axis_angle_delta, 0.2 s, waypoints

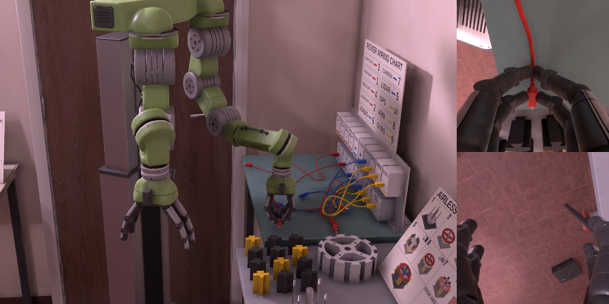R 297 -618 265, 0 0 -100, 100 7 0, 126, tips 18 -74 147, 18 74 147, -18 74 147, -18 -74 147. L 414 -17 43, -1 0 -100, 94 34 -1, 0, tips 18 5 148, 18 -6 147, -18 -12 147, -18 11 147. Base. Camera 847 -1629 918, -33 87 -37, 93 36 1

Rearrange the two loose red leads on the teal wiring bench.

right position: 0.0 0.0 0.0
left position: 1.7 0.8 -1.2; rotation: -0.05 -0.01 1.00 8.0; gripper: 0.0; thumb: 0.0 -3.3 -2.3; index: 0.0 4.3 -3.4; middle: 0.0 4.4 -3.2; ring: 0.0 -4.4 -3.2
base: 0.0 0.0 0.0
